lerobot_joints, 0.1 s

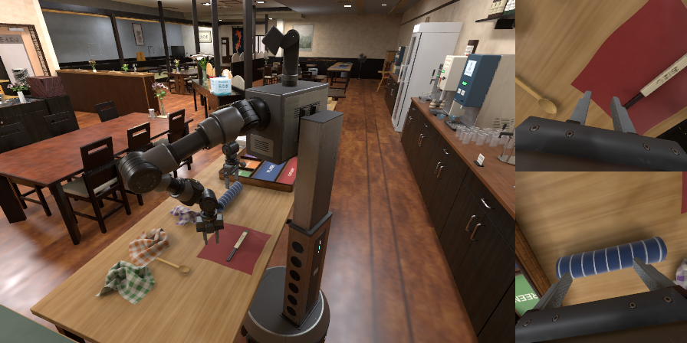R joints 77 -6 -116 91 -65 -13 -12, 394 17 118, 0 0 -100, -34 94 0, 110. L joints 46 72 -121 131 -26 -51 81, 147 385 72, 0 0 -100, -63 -78 0, 36. Torso joints 912. Base. Camera -557 909 841, 58 -68 -45, -76 -65 0
{"right_j1.pos": 77.5, "right_j2.pos": -6.1, "right_j3.pos": -116.4, "right_j4.pos": 91.4, "right_j5.pos": -64.9, "right_j6.pos": -13.0, "right_j7.pos": -12.3, "right_grip.pos": 100, "left_j1.pos": 46.0, "left_j2.pos": 71.7, "left_j3.pos": -121.2, "left_j4.pos": 130.5, "left_j5.pos": -25.8, "left_j6.pos": -50.6, "left_j7.pos": 81.4, "left_grip.pos": 33, "t1.pos": 912.3, "forward.pos": 0.0, "left.pos": 0.0, "turn_left.pos": 0.0}

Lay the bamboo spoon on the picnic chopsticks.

{"right_j1.pos": 77.3, "right_j2.pos": -6.2, "right_j3.pos": -116.6, "right_j4.pos": 91.2, "right_j5.pos": -64.7, "right_j6.pos": -13.1, "right_j7.pos": -12.6, "right_grip.pos": 100, "left_j1.pos": 46.7, "left_j2.pos": 75.0, "left_j3.pos": -118.7, "left_j4.pos": 128.0, "left_j5.pos": -27.7, "left_j6.pos": -45.7, "left_j7.pos": 87.8, "left_grip.pos": 36, "t1.pos": 914.6, "forward.pos": 0.2, "left.pos": 0.0, "turn_left.pos": 0.0}
